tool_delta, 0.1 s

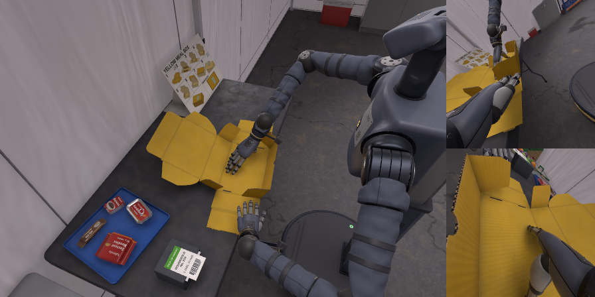R 84 1006 830, 1 100 2, -80 2 -60, 96, tips -21 -27 105, 26 141 101, 3 153 102, -12 144 99, -33 115 94. L 82 995 495, 2 98 19, -9 19 -98, 30, tips 55 -104 74, 27 -144 96, 4 -154 102, -17 -145 97, -40 -122 86. Base. Camera 1759, -2 73 68, 100 3 0

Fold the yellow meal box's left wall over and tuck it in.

R503496513504502500500t508502505i500499501m501490510r500500501l500500500 L520516503501498487499t500499500i500500500m500500500r500500500l500500500 B500500500
